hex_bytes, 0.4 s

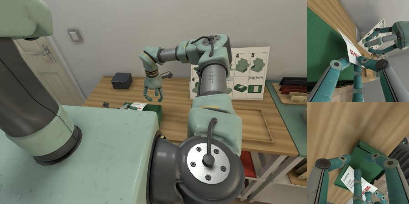R -50 558 624, 0 100 2, -22 2 -98, 36, tips 0 -26 147, 23 13 147, -23 13 147. L -159 571 553, 72 25 64, 12 -96 24, 0, tips 0 8 146, 5 -3 146, -5 -3 146. Base. Camera 1506, -8 69 72, 99 11 0

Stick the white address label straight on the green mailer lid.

47A83D9198B67FB7FCBDC8008008008008008008008008008266FB8328EC7F3749DB3800800800800800800800800800800800800
